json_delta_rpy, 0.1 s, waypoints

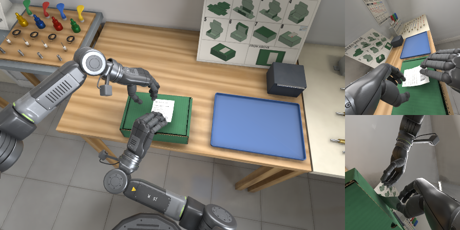R 514 -82 915, 71 -59 -39, 48 0 88, 7, tips 16 34 124, 21 56 125, 4 56 125, -12 51 120, -27 55 109. L 586 -39 925, -13 -13 -98, -38 92 -7, 30, tips 15 -24 124, 21 -69 125, 4 -69 125, -12 -70 122, -27 -72 110. Base. Camera 213 -151 1528, 46 3 -89, 4 -100 -1

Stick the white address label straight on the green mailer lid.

{"right": {"position": {"x": 0.0, "y": -0.4, "z": -8.7}, "rotation": {"roll": 0.3, "pitch": 3.4, "yaw": 0.0}, "grip": 0.08, "thumb": {"thumb_x": 0.3, "thumb_y": -0.6, "thumb_z": 0.2}, "middle": {"middle_x": 0.0, "middle_y": 0.1, "middle_z": 0.0}, "little": {"little_x": -0.1, "little_y": 0.0, "little_z": 0.0}}, "left": {"position": {"x": -4.6, "y": -20.0, "z": -4.3}, "rotation": {"roll": 0.5, "pitch": -0.8, "yaw": -1.4}, "thumb": {"thumb_x": 0.1, "thumb_y": 0.2, "thumb_z": 0.0}, "index": {"index_x": 0.0, "index_y": -0.3, "index_z": 0.2}, "middle": {"middle_x": 0.0, "middle_y": -0.2, "middle_z": 0.1}, "ring": {"ring_x": 0.0, "ring_y": -0.4, "ring_z": 0.0}, "little": {"little_x": 0.0, "little_y": 0.2, "little_z": 0.0}}, "base": {"forward": -0.3, "left": 0.0, "turn_left": 0.0}}
